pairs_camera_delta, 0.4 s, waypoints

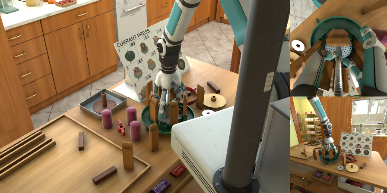R 93 23 1267, 3 82 57, -79 -34 52, 22, tips 0 -18 146, 90 -29 145, 11 15 146, -12 17 146, -89 -29 145. Base. Camera 847, -3 -83 -56

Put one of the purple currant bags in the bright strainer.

position x=-2 y=-66 z=-45 rotation rx=+0.0 ry=+0.0 rz=+0.1 grip=+8 thumb thumb_x=+0 thumb_y=-5 thumb_z=+0 index index_x=+20 index_y=-7 index_z=-13 middle middle_x=+3 middle_y=+4 middle_z=+0 ring ring_x=-1 ring_y=+2 ring_z=+0 little little_x=-20 little_y=-6 little_z=-12 | base forward=+1 left=+0 turn_left=+0.0
